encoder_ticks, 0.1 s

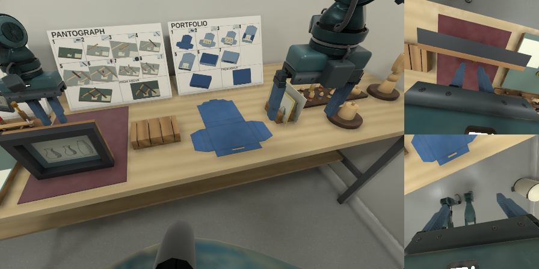R joints -33 133 45 114 -57 79 -131, 392 -234 256, 0 0 -100, 0 -100 0, 110. L joints 104 46 -107 70 105 -92 -150, 534 337 161, -12 -2 -99, -13 99 -1, 28. Torso joints 341. Base. Camera 111 -8 489, 71 -7 -70, -10 -99 0
1668,3561,2561,3344,1402,2947,554,110,3228,2570,828,2844,3247,997,337,28,341,0,0,2048

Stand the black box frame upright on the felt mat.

1668,3561,2561,3344,1403,2947,554,110,3279,2587,813,2879,3241,1016,351,60,341,0,0,2048
